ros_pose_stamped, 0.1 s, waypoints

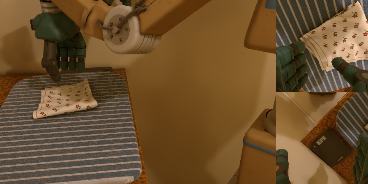R 646 4 266, 0 0 -100, 0 100 0, 156, tips 0 -96 181, 43 93 184, 14 93 184, -14 93 184, -43 93 184. L 619 274 156, 0 -1 -100, -45 89 -1, 60, tips 0 38 181, 43 -48 184, 14 -48 184, -14 -48 184, -43 -48 184. Camera -94 785 515, 56 -69 -46, -78 -62 -1
right_pose: {position: {x: 0.6463, y: 0.0037, z: 0.2659}, orientation: {x: -0.001, y: -1.000, z: 0.001, w: 0.001}}
right_gripper: {position: 0.1564}
right_thumb: {thumb_x: 0.0000, thumb_y: -0.0958, thumb_z: 0.1806}
right_index: {index_x: 0.0427, index_y: 0.0929, index_z: 0.1837}
right_middle: {middle_x: 0.0142, middle_y: 0.0929, middle_z: 0.1837}
right_ring: {ring_x: -0.0142, ring_y: 0.0929, ring_z: 0.1837}
right_little: {little_x: -0.0427, little_y: 0.0929, little_z: 0.1837}
left_pose: {position: {x: 0.6189, y: 0.2740, z: 0.1559}, orientation: {x: 0.232, y: -0.973, z: 0.003, w: 0.002}}
left_gripper: {position: 0.0600}
left_thumb: {thumb_x: 0.0000, thumb_y: 0.0379, thumb_z: 0.1807}
left_index: {index_x: 0.0427, index_y: -0.0479, index_z: 0.1836}
left_middle: {middle_x: 0.0142, middle_y: -0.0479, middle_z: 0.1836}
left_ring: {ring_x: -0.0142, ring_y: -0.0479, ring_z: 0.1836}
left_little: {little_x: -0.0427, little_y: -0.0479, little_z: 0.1836}

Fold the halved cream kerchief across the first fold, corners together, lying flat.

right_pose: {position: {x: 0.6461, y: 0.0048, z: 0.2660}, orientation: {x: 0.000, y: -1.000, z: 0.001, w: 0.001}}
left_pose: {position: {x: 0.6203, y: 0.2717, z: 0.1548}, orientation: {x: 0.229, y: -0.973, z: 0.005, w: 0.001}}
left_gripper: {position: 0.0610}
left_thumb: {thumb_x: 0.0000, thumb_y: 0.0385, thumb_z: 0.1808}
left_index: {index_x: 0.0427, index_y: -0.0485, index_z: 0.1837}
left_middle: {middle_x: 0.0142, middle_y: -0.0485, middle_z: 0.1837}
left_ring: {ring_x: -0.0142, ring_y: -0.0485, ring_z: 0.1837}
left_little: {little_x: -0.0427, little_y: -0.0485, little_z: 0.1837}
